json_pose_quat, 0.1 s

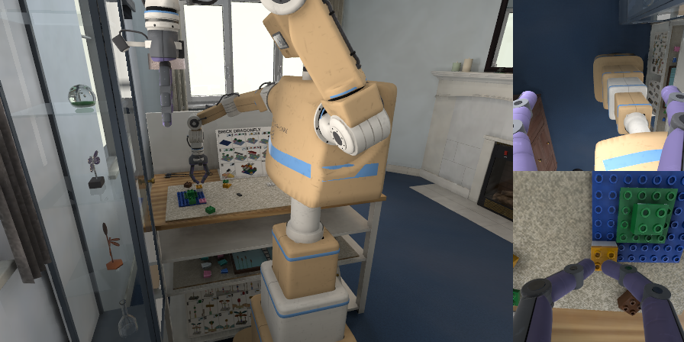R 319 -604 70, 0 0 -100, 100 4 0, 6, tips 0 -12 146, 0 11 146. L 397 182 545, 4 0 -100, 0 -100 0, 126, tips 0 75 146, 0 -74 147. Base. Camera 368 793 641, -22 -91 -35, -97 24 -1
{"right": {"position": [0.319, -0.604, 0.070], "rotation": [0.001, 0.692, 0.722, -0.001], "gripper": 0.006, "thumb": [0.000, -0.012, 0.146], "index": [0.000, 0.011, 0.146]}, "left": {"position": [0.397, 0.182, 0.545], "rotation": [0.001, -1.000, 0.000, -0.022], "gripper": 0.126, "thumb": [0.000, 0.075, 0.146], "index": [0.000, -0.074, 0.147]}, "base": [0.000, 0.000, 0.000]}

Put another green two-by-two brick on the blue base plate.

{"right": {"position": [0.317, -0.586, 0.078], "rotation": [0.001, 0.680, 0.733, -0.001], "gripper": 0.041, "thumb": [0.000, -0.031, 0.146], "index": [0.000, 0.030, 0.146]}, "left": {"rotation": [0.000, -1.000, 0.000, -0.022]}}
